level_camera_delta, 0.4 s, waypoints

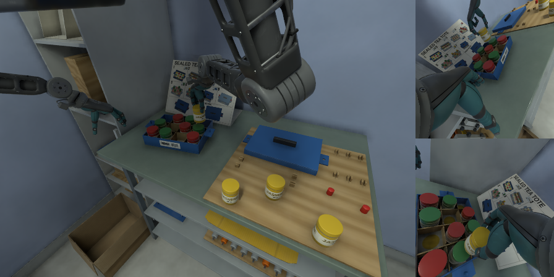R -57 375 754, 0 100 -1, -43 0 90, 47, tips 15 14 124, 24 76 126, 6 76 125, -10 43 56. L -438 418 679, 0 100 0, -86 0 -50, 96, tips 15 12 123, 21 -106 124, 4 -106 125, -13 -107 122. Base. Camera 532, -3 59 81, 100 5 0

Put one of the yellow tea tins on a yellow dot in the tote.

R515517537500497500485t501515498i499491499m500492498r500500500 L500500500500500500500 B500500500
